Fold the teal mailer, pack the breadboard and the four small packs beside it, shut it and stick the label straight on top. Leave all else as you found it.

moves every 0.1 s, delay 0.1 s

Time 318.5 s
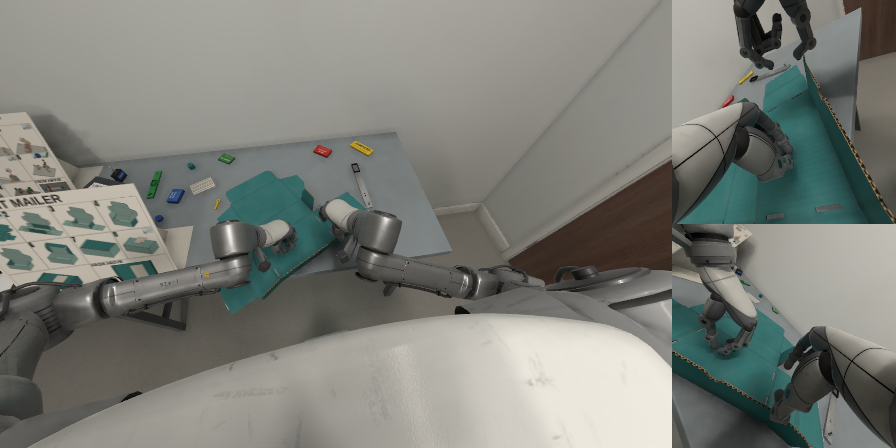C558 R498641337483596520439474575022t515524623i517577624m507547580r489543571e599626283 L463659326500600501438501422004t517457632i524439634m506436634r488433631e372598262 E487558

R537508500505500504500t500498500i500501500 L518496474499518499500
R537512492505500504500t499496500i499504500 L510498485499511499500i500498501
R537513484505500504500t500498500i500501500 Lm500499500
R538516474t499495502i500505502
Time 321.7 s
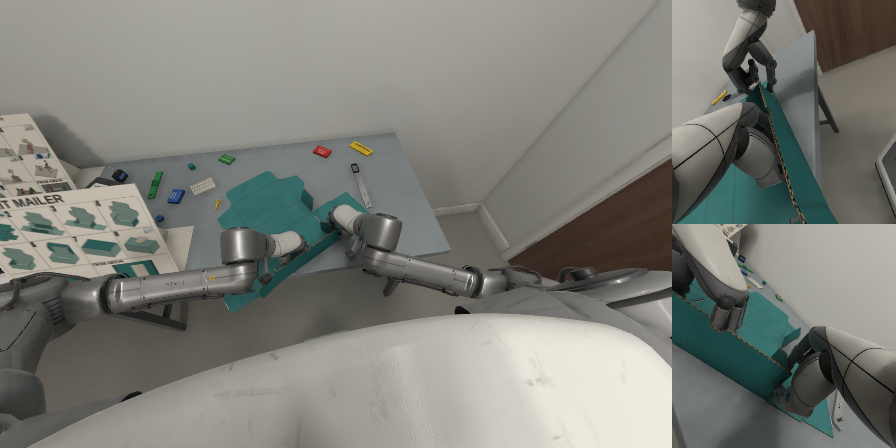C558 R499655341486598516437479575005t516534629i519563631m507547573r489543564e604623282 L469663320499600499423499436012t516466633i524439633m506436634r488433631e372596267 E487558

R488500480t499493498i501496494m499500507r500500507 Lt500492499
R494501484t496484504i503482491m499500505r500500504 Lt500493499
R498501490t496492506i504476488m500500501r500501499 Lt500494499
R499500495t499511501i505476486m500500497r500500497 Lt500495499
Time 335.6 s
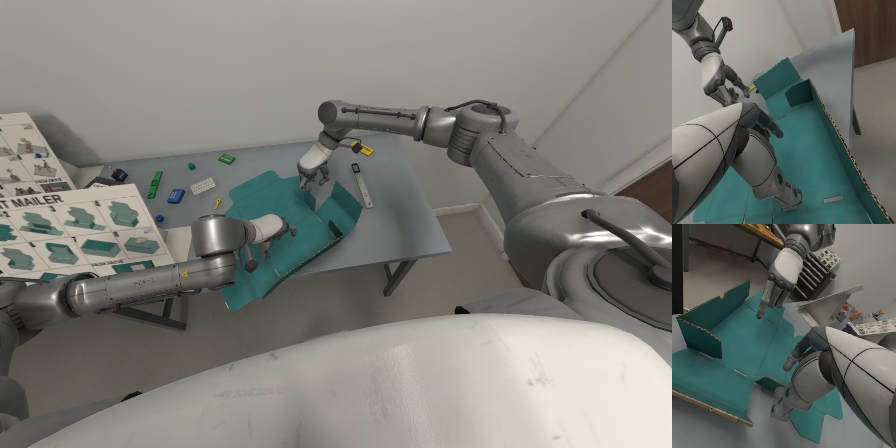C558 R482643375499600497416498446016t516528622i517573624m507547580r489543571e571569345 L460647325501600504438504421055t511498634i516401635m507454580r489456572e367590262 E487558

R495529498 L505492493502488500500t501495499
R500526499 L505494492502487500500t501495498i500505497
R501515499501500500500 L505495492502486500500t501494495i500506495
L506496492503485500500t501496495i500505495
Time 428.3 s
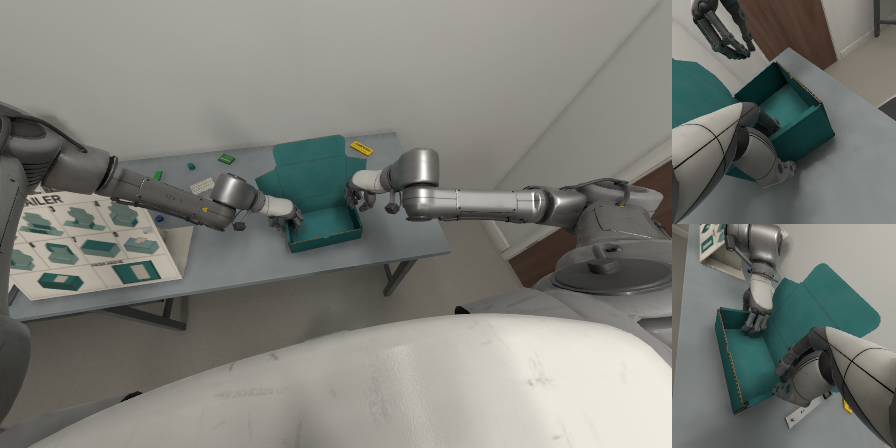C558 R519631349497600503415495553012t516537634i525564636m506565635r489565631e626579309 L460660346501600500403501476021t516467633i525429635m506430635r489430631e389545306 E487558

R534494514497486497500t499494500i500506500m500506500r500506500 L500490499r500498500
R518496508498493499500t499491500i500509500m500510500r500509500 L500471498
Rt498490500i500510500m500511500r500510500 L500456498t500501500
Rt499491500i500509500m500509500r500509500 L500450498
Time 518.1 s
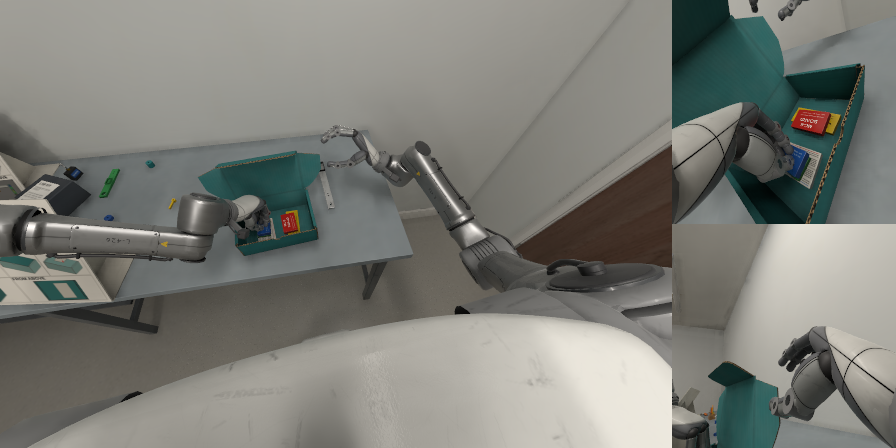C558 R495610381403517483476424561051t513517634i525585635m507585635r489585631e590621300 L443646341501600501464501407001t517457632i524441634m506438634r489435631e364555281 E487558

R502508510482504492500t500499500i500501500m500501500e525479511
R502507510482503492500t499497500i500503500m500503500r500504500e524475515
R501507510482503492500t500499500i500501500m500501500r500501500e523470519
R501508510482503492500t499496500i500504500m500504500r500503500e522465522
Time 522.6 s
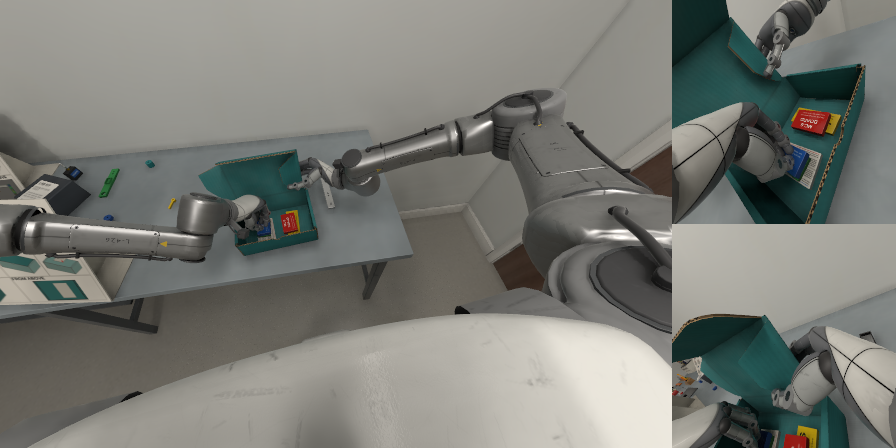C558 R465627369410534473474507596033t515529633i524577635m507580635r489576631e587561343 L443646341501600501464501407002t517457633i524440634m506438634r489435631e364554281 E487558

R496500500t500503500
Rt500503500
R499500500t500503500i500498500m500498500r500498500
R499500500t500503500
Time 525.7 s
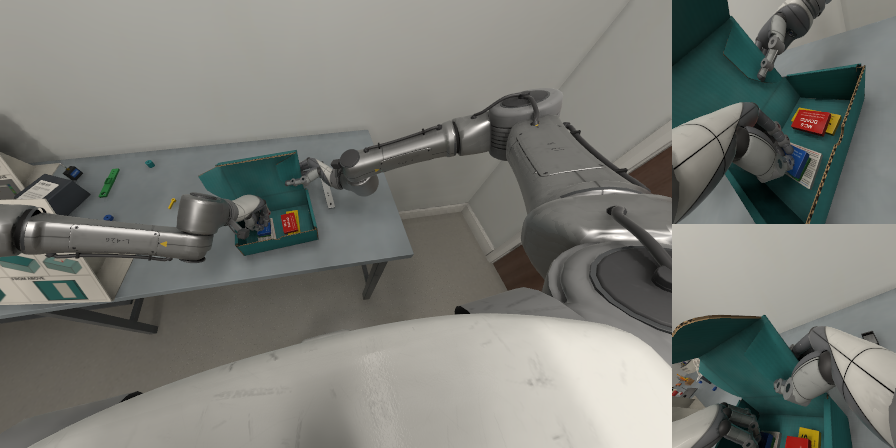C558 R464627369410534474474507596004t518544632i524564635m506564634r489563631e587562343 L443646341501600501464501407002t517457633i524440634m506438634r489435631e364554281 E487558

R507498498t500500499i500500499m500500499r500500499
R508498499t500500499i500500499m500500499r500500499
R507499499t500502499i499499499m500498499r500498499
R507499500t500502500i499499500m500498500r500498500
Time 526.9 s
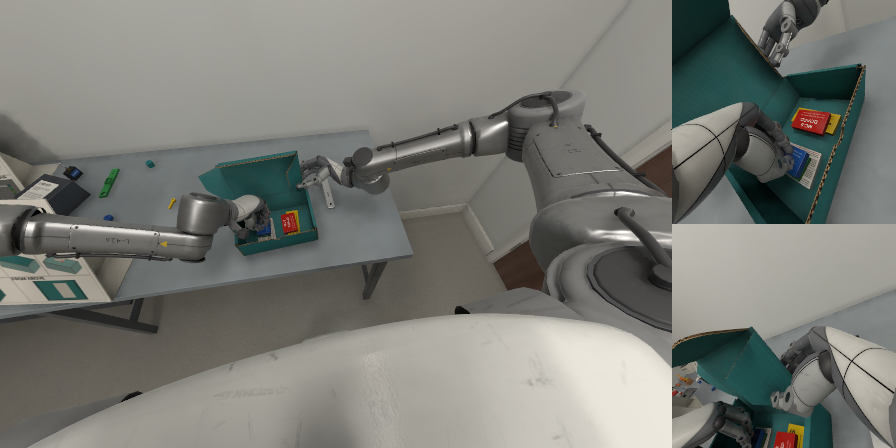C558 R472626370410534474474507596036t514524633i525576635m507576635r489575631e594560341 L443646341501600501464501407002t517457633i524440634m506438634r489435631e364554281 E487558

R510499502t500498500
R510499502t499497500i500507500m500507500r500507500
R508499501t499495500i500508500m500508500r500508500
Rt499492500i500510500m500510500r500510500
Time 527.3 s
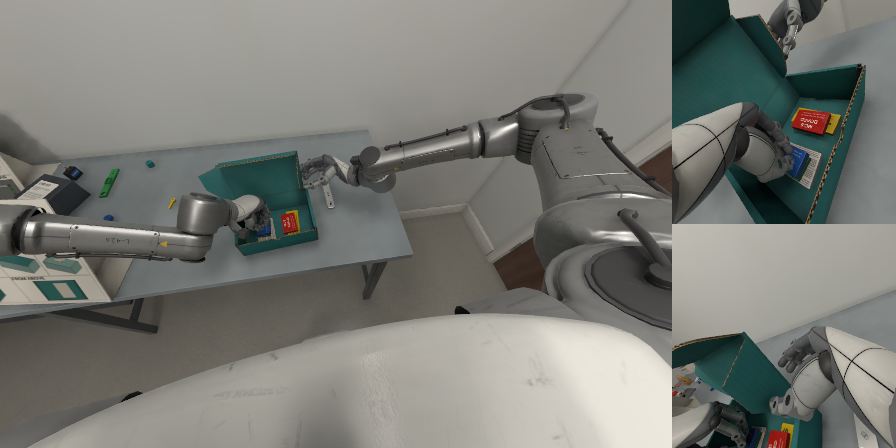C558 R476626371410534474474507596049t513518633i525583635m507583635r489582631e598561339 L443646341501600501464501407002t517457633i524440634m506438634r489435631e364554281 E487558

R507497502t500498500i500502500m500502500r500502500
R517494505t500498500i500502500m500502500r500502500
R526492508r500501500
R529491509i500501500m500501500
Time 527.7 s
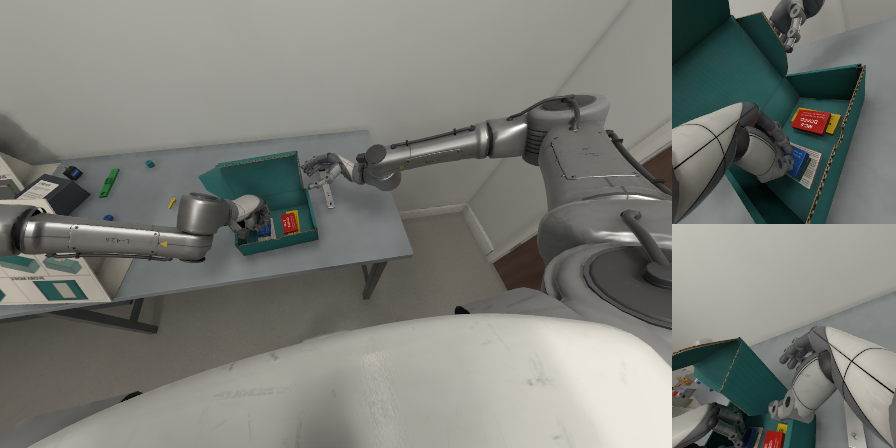C558 R481624372410534474475507596061t512513633i525590635m507590635r489589631e602560337 L443646341501600501464501407002t517457633i524440634m506438634r489435631e364554281 E487558

R530490508
R532489504
R535487498
R538484492
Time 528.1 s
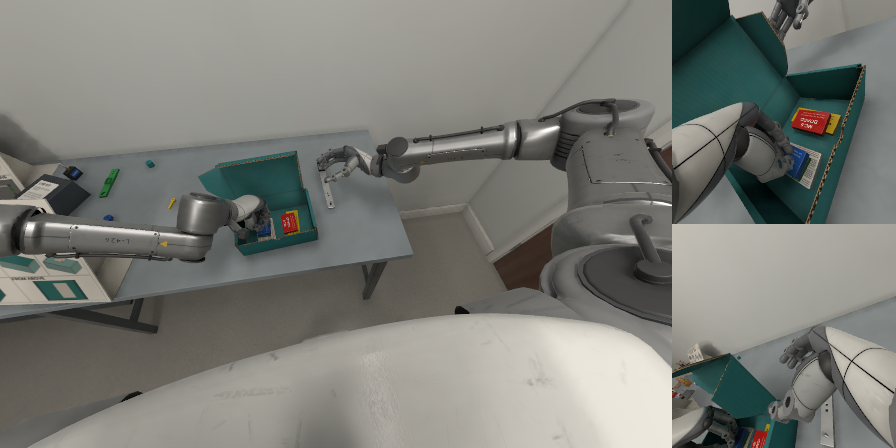C558 R494620375410534474475507596063t512512634i525591635m507591635r489591631e612558330 L443646341501600501464501407002t517457633i524440634m506438634r489435631e364554281 E487558

R532487491
R516493495
hold
hold
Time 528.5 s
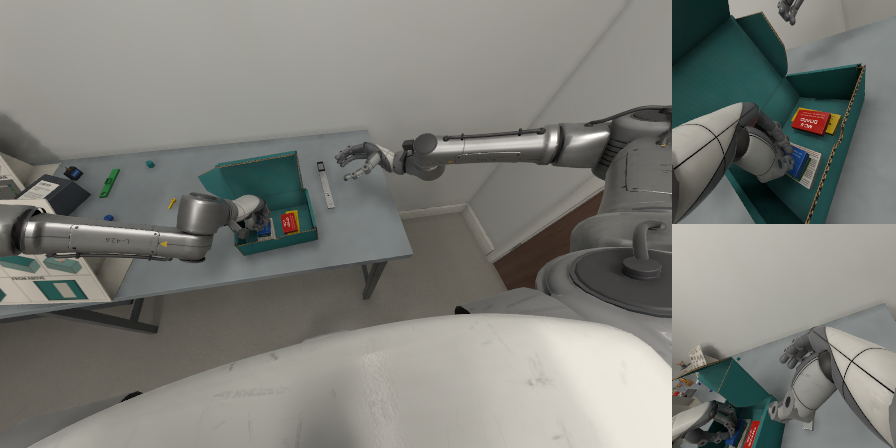C558 R506616373410534474475507597063t512512634i525591635m507591635r489591631e623556322 L442646341500600501464501407002t517457633i524440634m506438634r489435631e363554281 E487558

hold
hold
hold
R497500497500498500500
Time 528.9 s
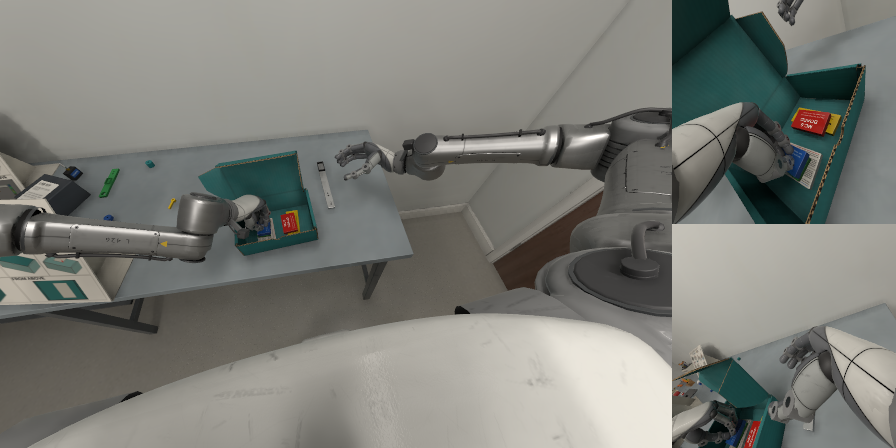C558 R506616373410534474474507596063t512512634i525591635m507591635r489591631e623557322 L443646341500600501464501407002t517457633i524440634m506438634r489435631e364554281 E487558

R493500490501495499500
R489500482502490497500
R486501473503485495500
R483504465504481493500e495507503
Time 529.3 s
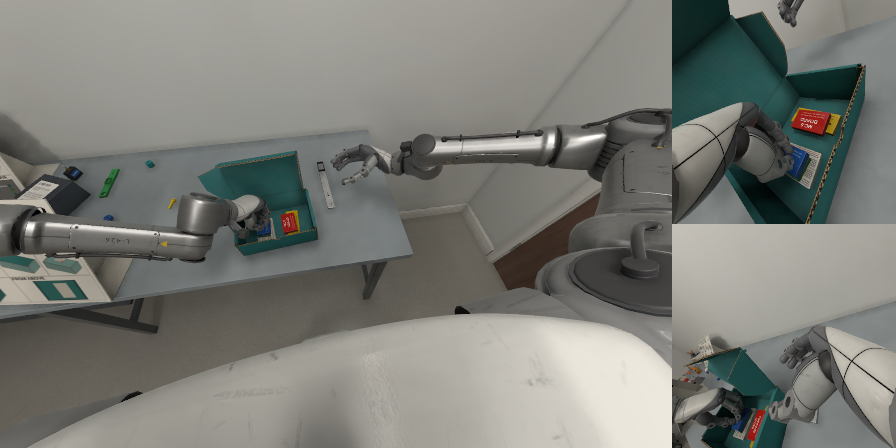C558 R503616367414537465465506593063t512512634i525591635m507591635r489591631e622557322 L443646341500600501464501407002t517457633i524440634m506438634r489435631e364554281 E487558

R483506459506477491500e494511503
R486509456508475488500e494512503
R490511458510475485500e493511504
R495514462512476482500e492513504
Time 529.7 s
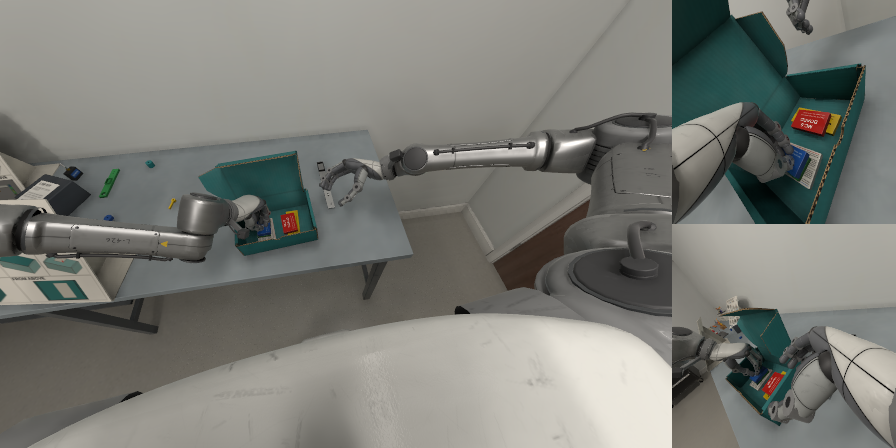C558 R498620349436553444436505577063t512512634i525591635m507591635r489591631e620560323 L443646341500600501464501407002t517457633i524440634m506438634r489435631e364554281 E487558

R499514469515479480500e491514504
R502513479518483479500e491513504
R504509490521487480500e490511505
R505504500523491481500e490510505
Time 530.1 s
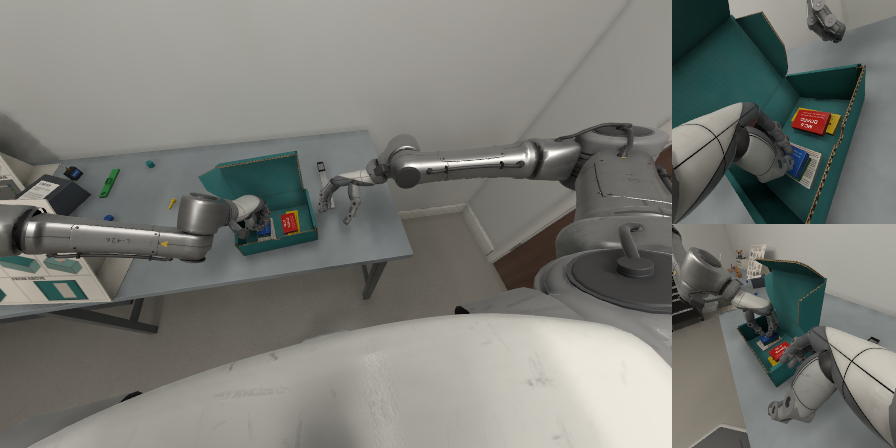C558 R500628338472579446420511558063t512512634i525591635m507591635r489591631e617565325 L443646341500600501464501407002t517457633i524440634m506438634r489435631e364555281 E487558

R504498507524495483500e492510504
R502491512524499487500e491509504
R501487514522502490500e492510503
R501485514520504493500
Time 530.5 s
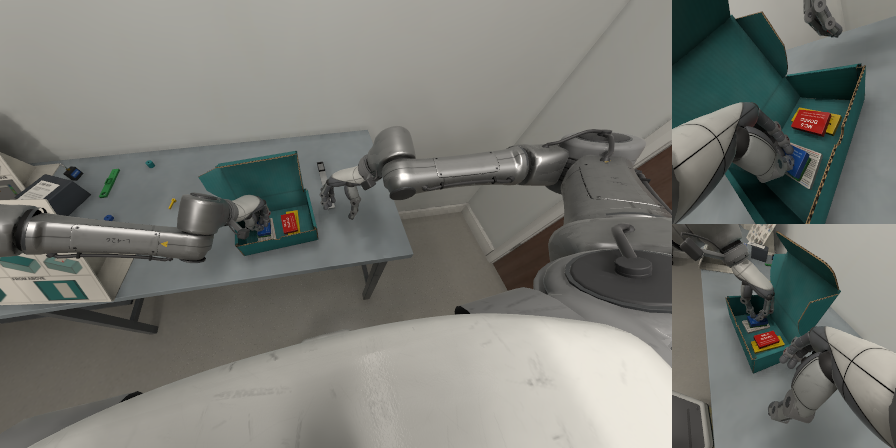C558 R503627343494597476419510558063t512512634i525591635m507591635r489591631e614569326 L443646341501600501464501407002t517457633i524440634m506438634r489435631e364554281 E487558

R501485513517504495500
R500487509512503497500
R499490506508502498500
hold
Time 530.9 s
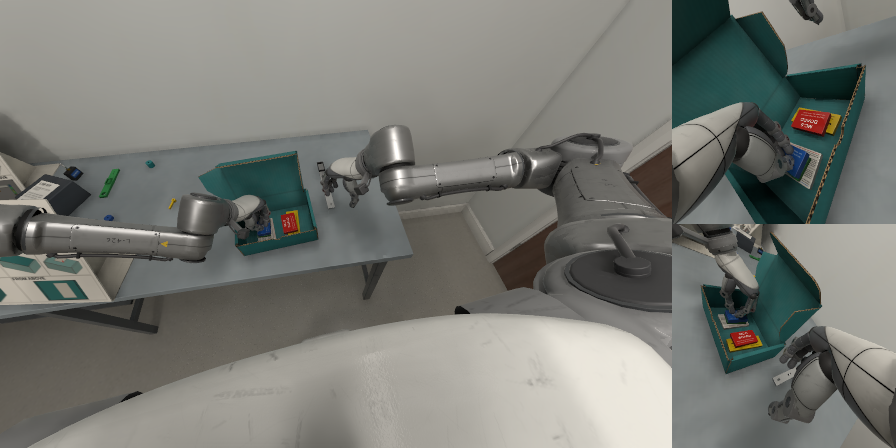C558 R503621349499600497423501564063t512512634i525591635m507591635r489591631e612571327 L443646341501600501464501407002t517457633i524440634m506438634r489435631e364555281 E487558

R500499500501500500500
hold
hold
R497500498t500501500i500499500 L499503498
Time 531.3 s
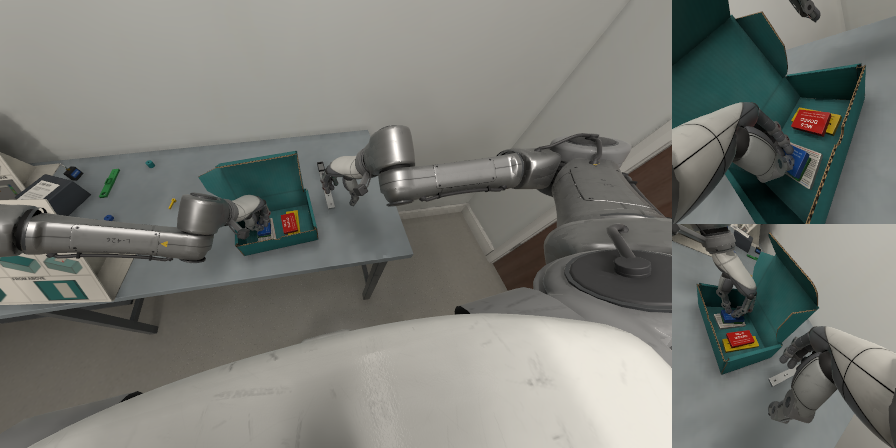C558 R504621350500600499423500564063t512512634i525591635m507591635r489591631e612572327 L443646341501600501464501407002t517457633i524440634m506438634r489435631e364555281 E487558

R488502492t501504500i500496500m500496500r500496500 L499484498
R478505485t501506500i500493500m500493500r500493500 L497464497
R472506480m500491500r500495500 L487456495501496499500t499503500i500498500m500499500r500499500
R472507479501501500500t501505500i500495500m500495500r500495500 L475462490502491498500
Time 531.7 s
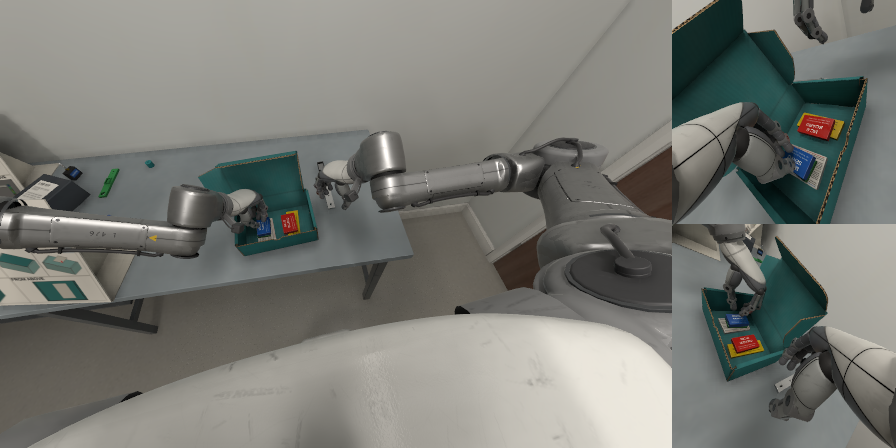C558 R498622345500600499423500564053t513516634i525586635m507586635r489585631e608575328 L442637340501600501464501407009t517462634i525436636m506436635r489435631e363549279 E487558

R472507480t501507500i500493500m500495500r500495500 L463473486502488496500t499505500i500495500m500496500r500496500e478481462
R471507482t501509500m500494500r500494500 L455480486502486494500t500502500i500498500m500498500r500498500e477485454
R470508487t501509501i500493500m500492500r500493500 L452482490501487492500t499504500i500496500m500496500r500496500e479484451
R471509492t501509500i500492500m500491500r500491500 L452480493500490491500t500502500i500498500m500498500r500498500e483482451
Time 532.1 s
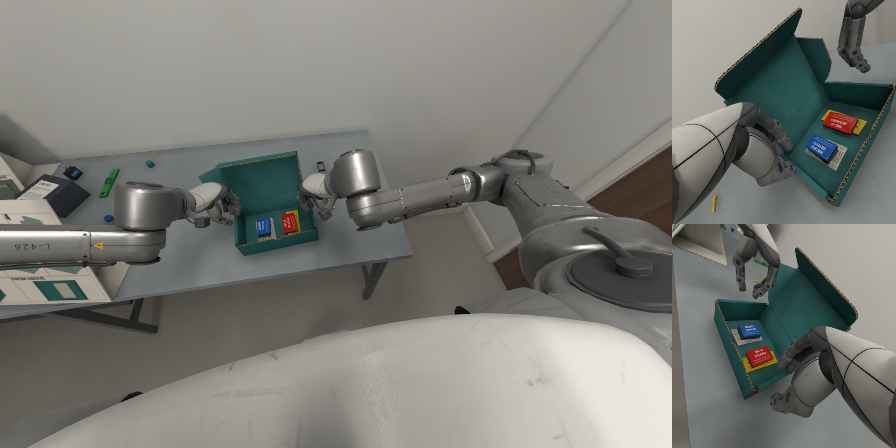C558 R485625338500600500424500565036t514525634i525578635m507578635r489579631e595584332 L426626336507600505482506402016t516466634i524433635m506433635r489432632e354540264 E487558

R472509501t501509500i500490500m500490500r500490500 L450478498499494490500t499505500i500495500m500495500r500496500e488475455
R471509509t500503500i500490500m500495500 L451478502499497489500t500502500i500498500m500498500r500499500e494474464
R468512520t500502500i500495500m500495500r500495500 L457480509499498488500t499504500i500496500m500496500r500496500e499475479
R469514527t500502500i500497500r500497500 L465484515498499488500t500502500i500498500m500498500r500498500e503477496
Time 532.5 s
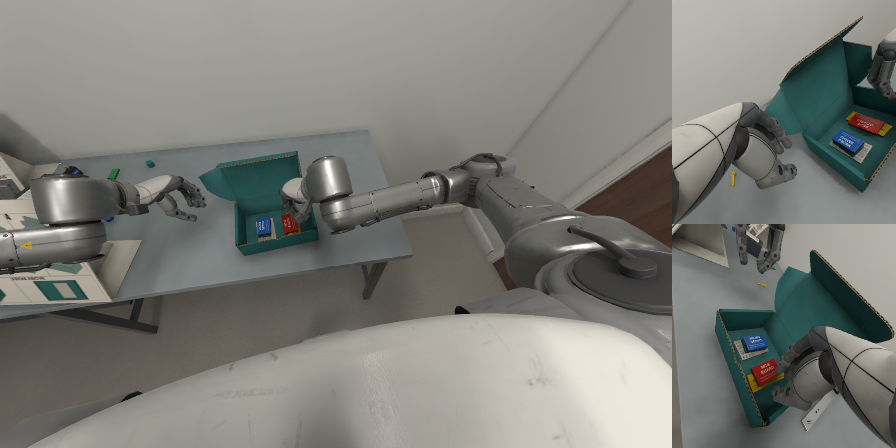C558 R473630340500600499424500565018t516533634i525566635m507568635r489568631e582589335 L406617336522597505491507401025t515470634i524429635m506429635r489429632e349531245 E487558

R481509521t500501500i500499500m500501500 L474490524498498488500t499505500i500496500m500495500r500495500
R494503508t500505499i499496499m500499500r500499500 L481495532498496487500t500502500i500499500m500498500r500498500
Rt500501500i500499500 L490502539498495487500t499504500i500496500m500496500r500496500
Rt500501500i500499500m500499500 L497506545498494488500t500502500i500498500m500499500r500498500
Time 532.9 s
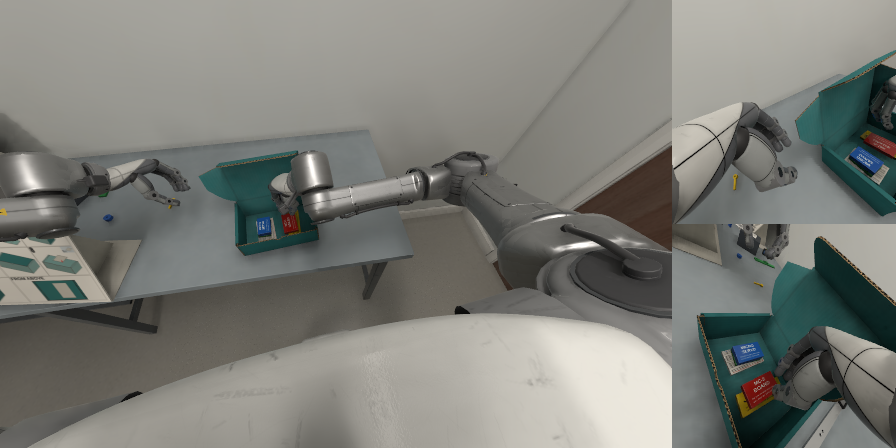C558 R465633346500600499424501565012t516536634i524563635m507566635r489566631e574589336 L396614347541591503496505400032t515474634i524425635m506425635r489424632e351522247 E487558

Rt500506498i500497499m500498499 L502510544498493489500t499505500i500495500m500496500r500496500
Rt500499500i500501500m500499500 L505511539499493489500t500502500i500498500m500499500r500499500
Rt500499501 L507511532499493488500t499504500i500496500m500496500r500496500
L508510526499493486500t500501500i500499500m500498500r500498500
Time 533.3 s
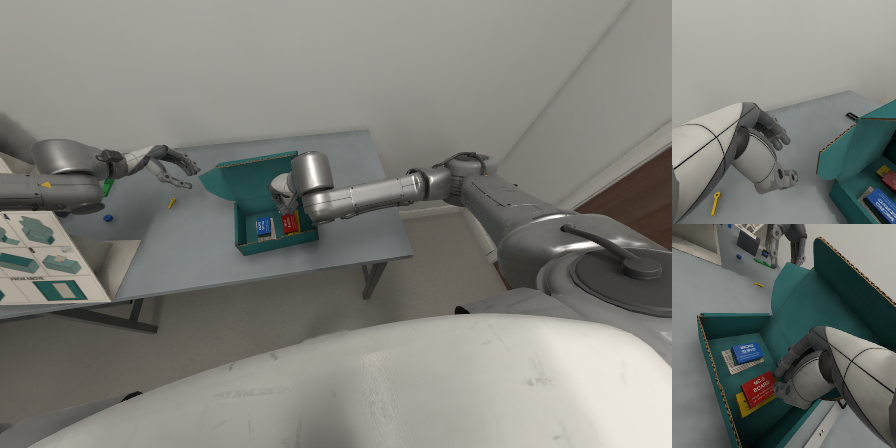C558 R465633346500600500424500565009t517538633i525563635m507564635r489566631e574590335 L397617365556582505505502400040t514477634i525421635m506421635r489421632e357524265 E487558

L509509519499493485500t499504500i500496500m500495500r500495500
L510509513500493484500t499507500i500493500m500493500r500493500
L511508508500494483500t499509500i500491500m500491500r500492500
L511506503500494482500m500494500
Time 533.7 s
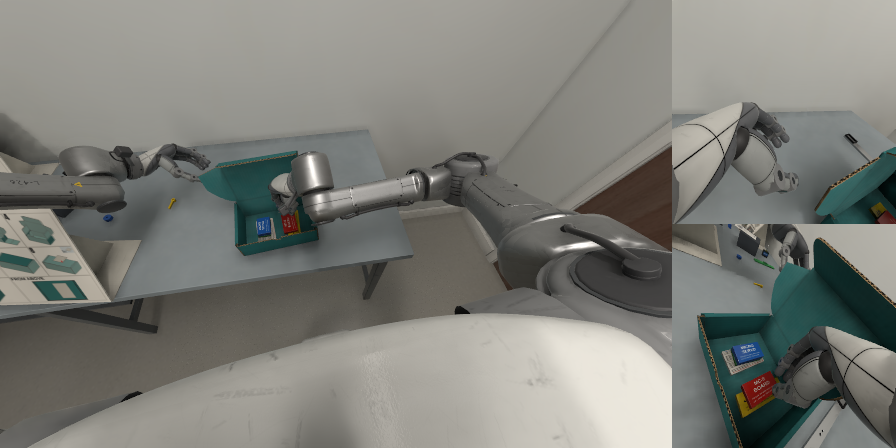C558 R465633346500600500424500565011t516537634i525564635m507564635r489566631e574590336 L401620373573567510515499401053t513484634i525414635m506414635r489414632e360532274 E487558

L511504500501494482500
L511504498501494482500
L511504497501494482500
L511504497501494483500
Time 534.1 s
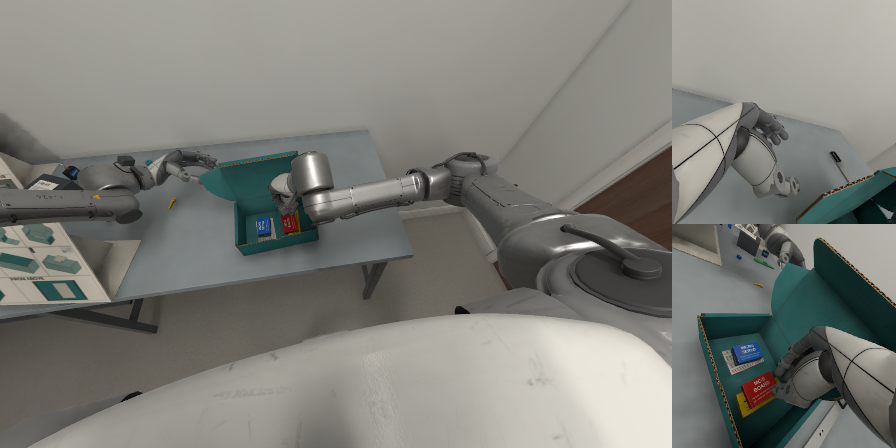C558 R465633346500600500424500565011t516537634i525564635m507564635r489566631e574590336 L405622374587546517522495403062t512488634i525410635m507410635r489410632e359541274 E487558

L507503498500496489500
hold
L502498499
hold
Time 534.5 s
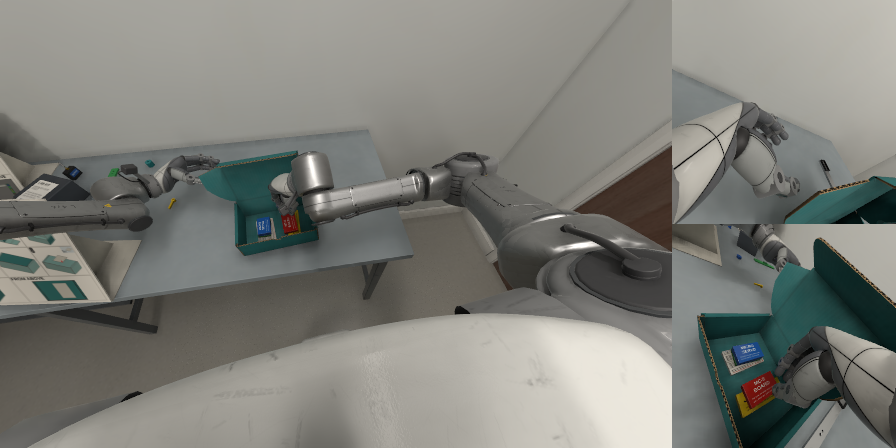C558 R465633346500600500424500565011t516537634i525564635m507564635r489566631e574590336 L407622374592534521526492404062t512488634i525410635m507410635r489410632e359548273 E487558

hold
hold
R502499499 L502499499
L503499499
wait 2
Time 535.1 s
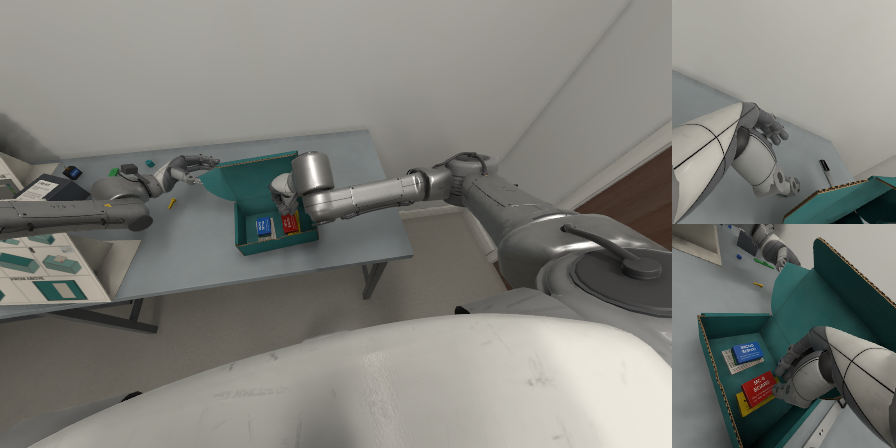C558 R466633346500600500424500565011t516537634i525564635m507564635r489566631e574590336 L408622374592534521526492404062t512488634i525410635m507410635r489410632e359548273 E487558

hold
R502515499500501500500 L502504498
R502530499 L502510496
R502534499 L503513496499501500500
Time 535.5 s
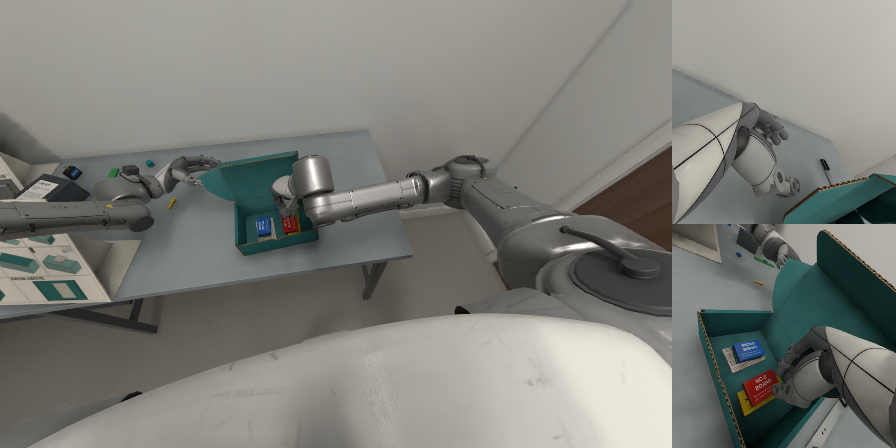C558 R466637346500600499424500566011t516537634i525564635m507564635r489566631e574591335 L408624373592534521526492404062t512488634i525410635m507410635r489410632e359548273 E487558

R502529500e501512491 L502511497
R502523500 L502506497
R502517499 L502502498
R501509499
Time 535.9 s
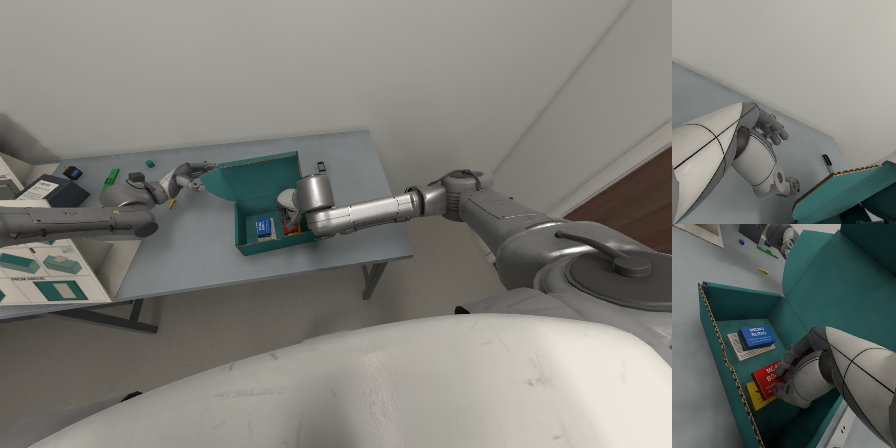C558 R466649346500600500424500565011t516537634i525564635m507564635r489566631e574597331 L408628372592534520525491403062t512488634i525410635m507410635r489410632e360551274 E487558

hold
hold
Rt500498500
hold
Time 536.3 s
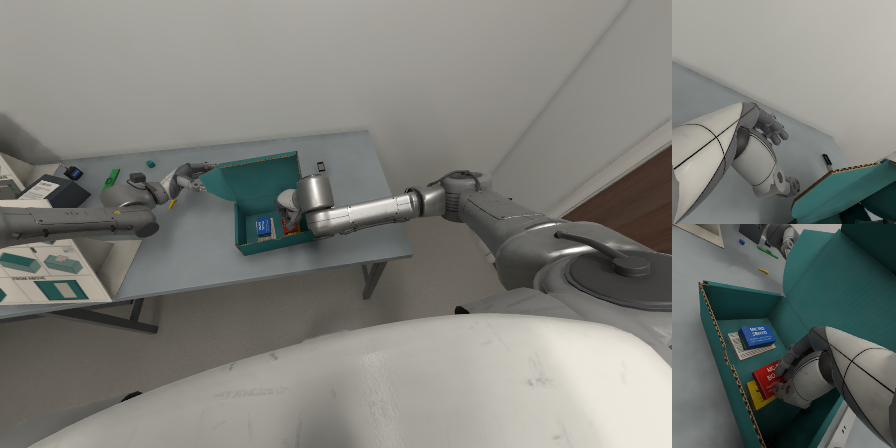C558 R466649347500600499424500565011t516537634i525564635m507564635r489566631e574598331 L408629373592534520525491404062t512488634i525410635m507410635r489410632e359552275 E487558

Rt500499501i500501501m500501500
Rm500501500 L500498500
Rt500504499i500499499m500499499
Rt500506498i500498499 L500499501
Rt500504499m500499500
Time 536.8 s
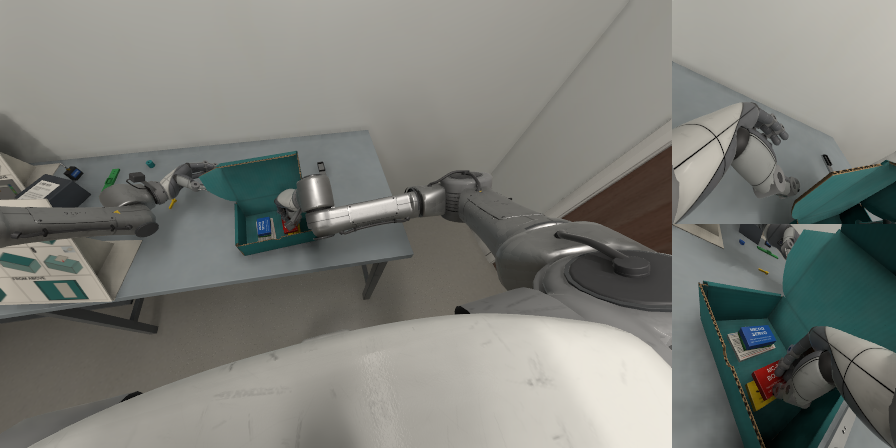C558 R466649347500600500424500565011t516537634i525563635m507564635r489566631e574598331 L408628373592534520525491404062t512488634i525410635m507410635r489410632e359552275 E487558

Rt500505499
Rt500506499i500498500m500499500
Rt500506499i500499500 L501499492
Rt500505499 L501498480
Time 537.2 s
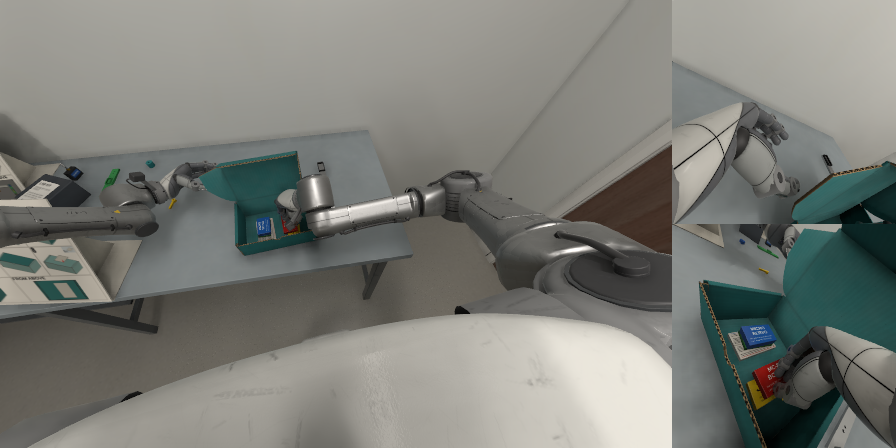C558 R466649347500600499424501565007t517538633i525561634m506563635r489566631e574598331 L408628373592534520525491404062t512488634i525410635m507410635r489410632e359552275 E487558

Rt500503499i500501500 L503497472
Rt500502500m500501501 L510496470
Rt500501500i500502500 L519497474e492497484
L526497479e496497492
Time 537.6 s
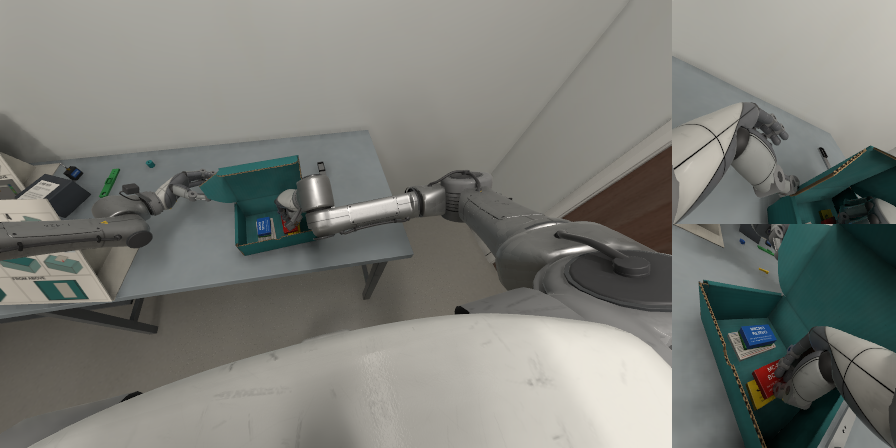C558 R466649347500600499424501565008t516538633i524561634m506563635r489566631e574598331 L411627362592534521525491404059t513485634i525410635m507410635r489410632e355550266 E487558

Rm500501500 L531497487t499505500e499502497
L534497496t499506500e503504506
Rt500503500 L532499501t500501500i500503500m500504500r500503500e505503511
Rt500504499i500499500 L526500504t500495500i500502500m500501500
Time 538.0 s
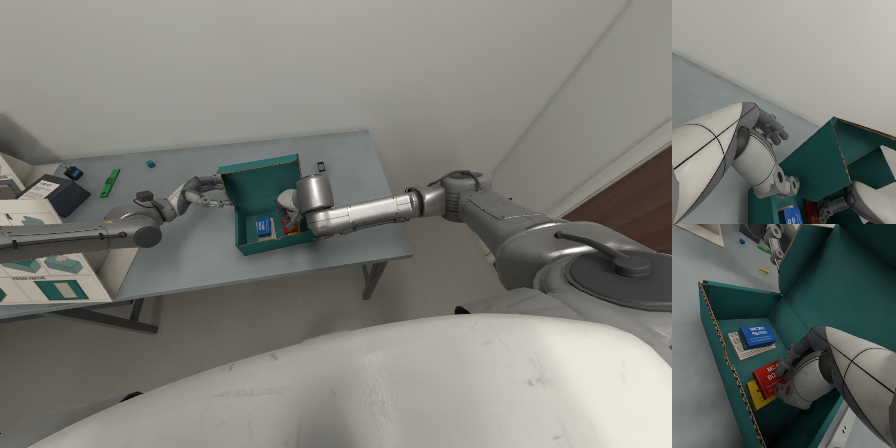C558 R466649347500600499424501565009t517538633i524562634m506563635r489566631e574598331 L422626358592534521525491404062t512488634i525410635m507410635r489410632e354550264 E487558

Rt500505499m500499500 L519500505t501485499i500506500m500503500r500505500
Rt500504499 L514500503t502474496i499512499m500506499
Rt500504499 L511500502t501484497i500508499m500504499
Rt500504499 L509501503t500493499i500505499m500505499r500503500
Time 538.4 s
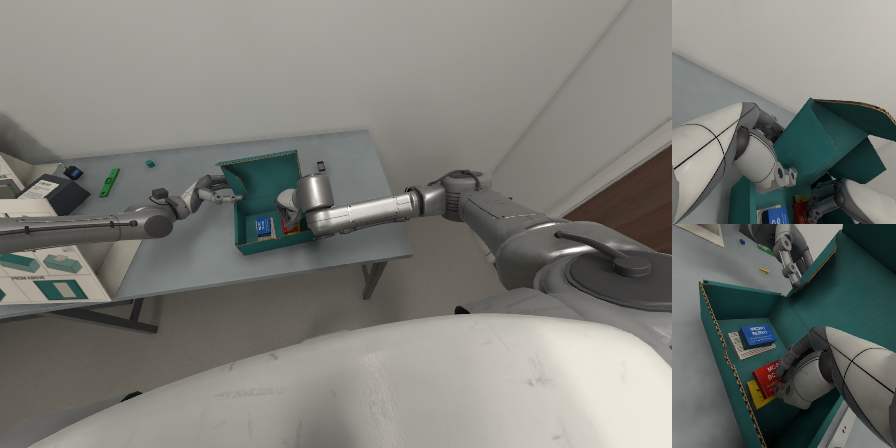C558 R466649347500600499424501565008t517538633i524562634m506562635r489566631e574598331 L429626359592534520525491404036t515470632i524420635m506416635r489415632e356550268 E487558

Rt500503500m500501500 L507501503t499502501i501500500m500503500r500506500
L506501502t499503502r500507500
L506501502t499501501i500500501m500502501r500506500
Rt500498501i500503501m500502501 L505501503t499498500i500501500m500502500
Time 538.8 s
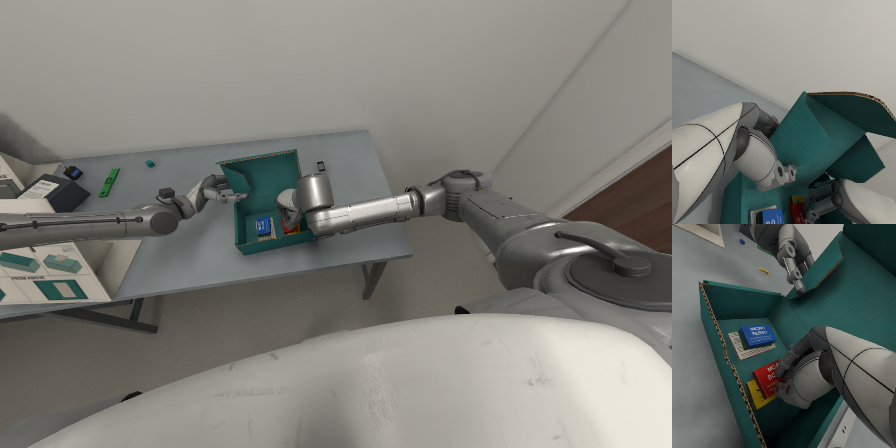C558 R466649347500600499424500565008t517538634i524561634m506563635r489566631e574598331 L432627360592534520525491404034t515471633i525422635m506419635r489422632e357551271 E487558

L504501503t500497500i500502500m500502500r500502500
Rt499497501 L504500502t500497500i500503500m500502500r500502500
L503500502t500497500m500502500
Ri501502501 L502500501t500497500i500502500m500502500r500502500
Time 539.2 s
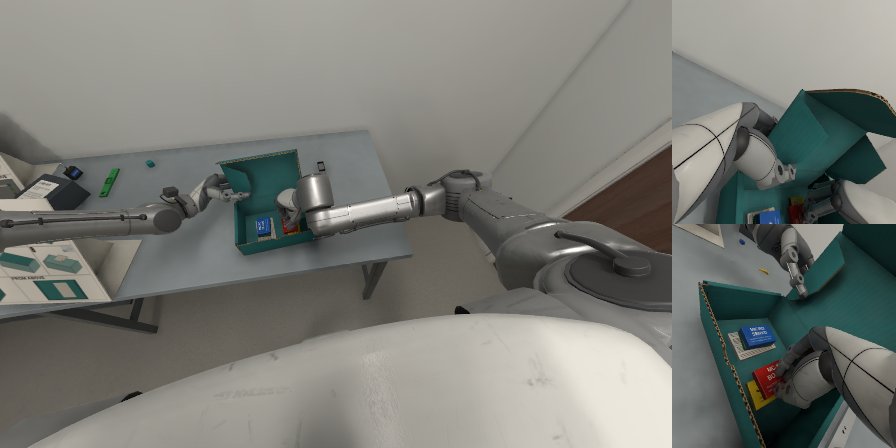C558 R466648347500600499424500565010t516538634i524563635m506564635r489566631e574598331 L434627361592534520525491403029t515469633i525424635m506422635r489425632e358551272 E487558

Lt500496499i500503500m500503500r500502500
Rt499497501i501503501 Lt500494499i500503500m500503500r500503500
Lt500493498i500504499m500503499
Lt500492498i500504499m500503499r500502500
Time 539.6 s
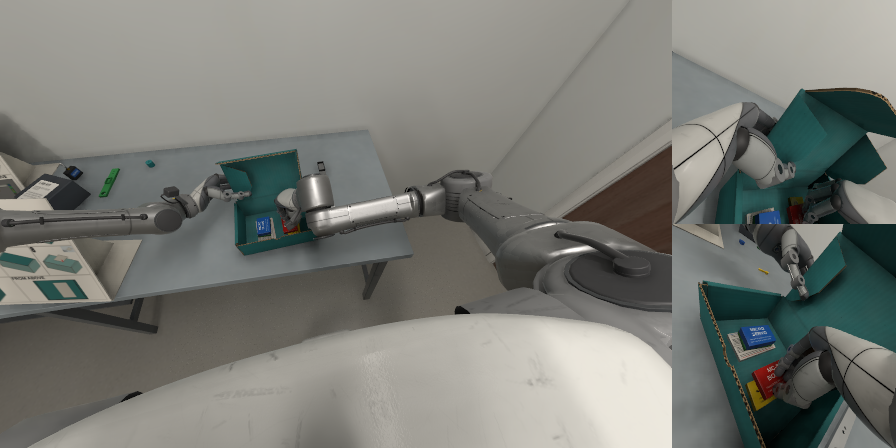C558 R466648347500600500424500565010t516537634i525563635m506564635r489566631e574598331 L434627361592534520525491404023t516466633i525428635m506425635r489428632e358551273 E487558

Rm500501500 Lt500492498i499504499m500503500r500502500
Ri500504500 Lt500492498m500502500
Ri500504501 Lt500492498i500504499m500502500
Rt499496502 Lt500492498i500505499m500503500r500502500
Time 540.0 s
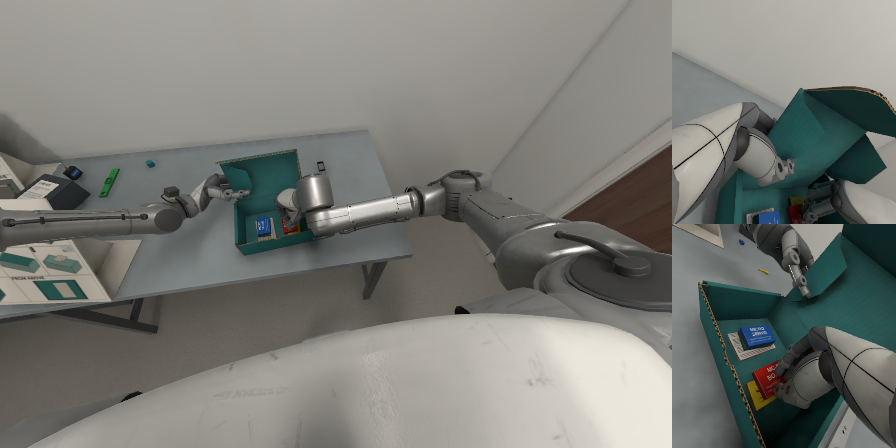C558 R466648347500600499424500565011t516537634i525565635m506565635r489566631e574598331 L434627361592534520525491404014t517460632i524431634m506429634r489430632e358551273 E487558

Lt500492498i500506499
Lt499492497i499506498m500503499r500502500
R502508499 Lt499491497i499507498m500503499r500502500
Rt499495501 Lt499491497i499508498m500503499r500502500
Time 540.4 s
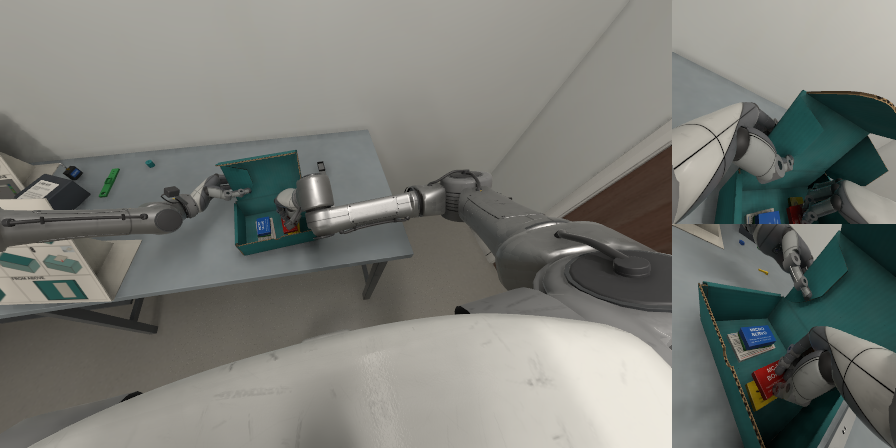C558 R466648347500600499424500565012t516538635i525566636m506565635r489566631e574598331 L434627361592534520525491404006t518456631i524434634m506433633r489433632e358551273 E487558

Ri500501500 Lt499490497m500503500
Lt499488495i499509497m500503499r500502500
Ri501500500 Lt499486495i499510497m500504499
Lt500485494i499511497m500504499r500502499
Rt499494500 Lt500484493i499512496r500505498
Ri500499500 L500499499t500482492i499513495m500505498
L499499498t500482493r500504499
L498498497t500491497i499506498m500503499r500502499
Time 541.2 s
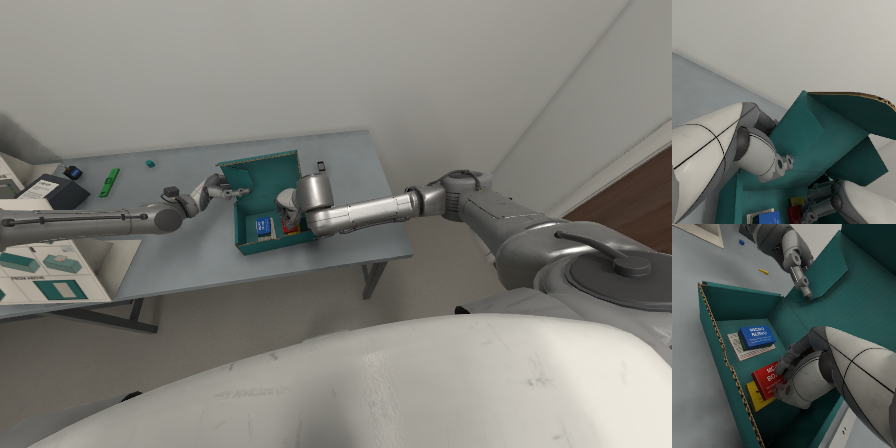C558 R465648347500600500424500565013t516536634i525565635m506565635r489566631e574598331 L434627361592534520525491404005t518456632i525435634m507435634r489435631e358551272 E487558

Ri499500500 L496498496t500500499i499500500m499500500r500499500
L495498495t500500499m500499500
Rt499497502 L495498495i500499500
Rm500499500 L496498496t500499500i500501500
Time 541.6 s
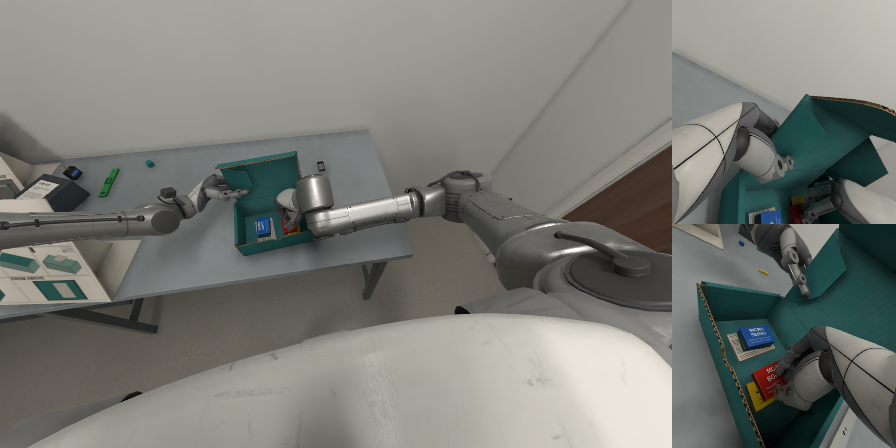C558 R465648347499600500424499565013t516536634i525564635m506565635r489566631e574598331 L432627360592534520525491404008t517457632i524434635m506433634r489433632e357550271 E487558

L495498498i500501500
L494499498t500502499i500498499m500498499r500498499
L493499498t498510500i500492499m500493499r500495499
L493498498t499506501i500496500m500497500r500496499
